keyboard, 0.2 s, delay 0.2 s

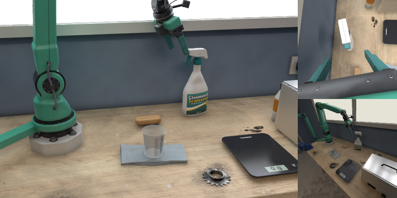R 103 245 1061, 39 90 18, 45 -1 -89, 90. Camera 522, 0 39 92, 100 0 0

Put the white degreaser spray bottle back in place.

> a1 s1
